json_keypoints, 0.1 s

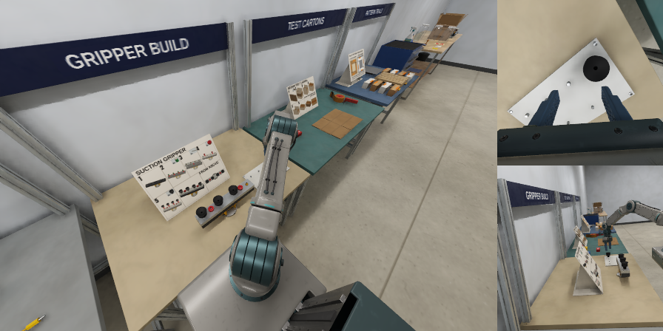R 463 -534 105, 0 0 -100, -55 -83 0, 62. Base. Camera -18 96 826, 51 -46 -73, -67 -74 0
{"arm": {"points": [463.6, -534.2, 225.4, 485.6, -499.9, 105.4, 440.5, -568.0, 105.5]}, "base": [0.0, 0.0, 0.000]}

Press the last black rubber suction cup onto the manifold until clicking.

{"arm": {"points": [465.0, -568.8, 202.7, 491.4, -537.6, 82.7, 439.2, -600.6, 82.7]}}
